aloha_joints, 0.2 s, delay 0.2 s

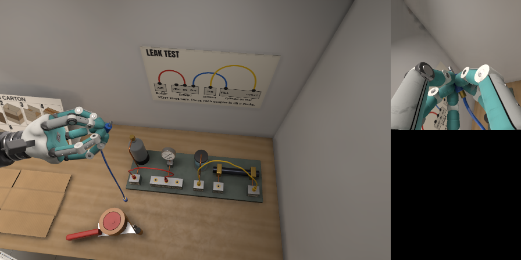R joints -20 -16 136 -98 75 -59, 501 -95 654, 59 -81 -1, 0 1 -100, 14, tips 0 -13 142, 9 -3 140, 13 10 143, -13 10 143, -9 -3 140. Torso joints 788. Base. Camera 333 -379 1069, 49 19 -85, 37 -93 0
[-0.341, -0.274, 2.366, -1.705, 1.312, -1.029, 0.09, 0.000, -0.013, 0.142, 0.009, -0.003, 0.140, 0.013, 0.010, 0.143, -0.013, 0.010, 0.143, -0.009, -0.003, 0.140, 0.788, 0.000, 0.000, 0.000]

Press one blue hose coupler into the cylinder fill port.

[-0.341, -0.275, 2.366, -1.705, 1.312, -1.029, 0.00, 0.000, -0.011, 0.141, 0.006, -0.002, 0.138, 0.004, 0.005, 0.138, -0.003, 0.005, 0.138, -0.007, -0.003, 0.139, 0.788, -0.004, 0.009, 0.000]
